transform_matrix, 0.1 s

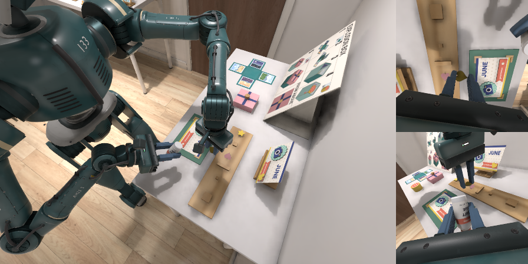R 380 30 100, 58 70 -43, 77 -64 0, 29. L 478 106 84, 1 0 -100, -97 25 -1, 25. Base. Camera 589 -162 634, -28 46 -84, 86 50 -2
right matrix: 0.270 0.770 0.578 0.380 0.329 -0.638 0.696 0.030 0.905 0.003 -0.426 0.100; gripper: 0.029
left matrix: -0.251 -0.968 0.006 0.478 -0.968 0.251 -0.001 0.106 0.000 -0.007 -1.000 0.084; gripper: 0.025
base: 0.000 0.000 0.000

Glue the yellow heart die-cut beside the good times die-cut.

right matrix: 0.268 0.769 0.581 0.383 0.327 -0.639 0.696 0.007 0.907 0.003 -0.422 0.104; gripper: 0.027
left matrix: -0.251 -0.968 0.001 0.456 -0.968 0.251 -0.002 0.107 0.001 -0.002 -1.000 0.081; gripper: 0.024
